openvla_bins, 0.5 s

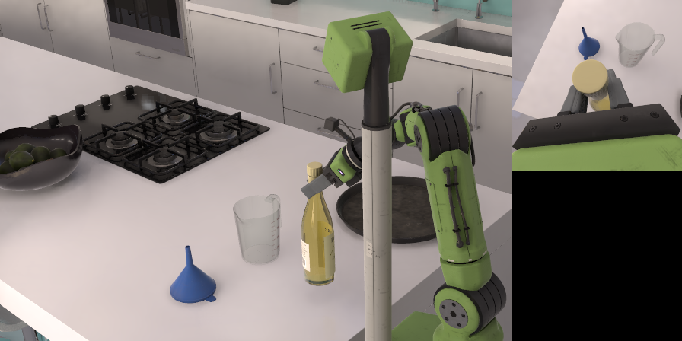R 125 36 1790, -67 49 56, 36 -44 82, 33. Camera 1150, -8 -89 -45

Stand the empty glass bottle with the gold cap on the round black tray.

197 90 190 133 186 158 0
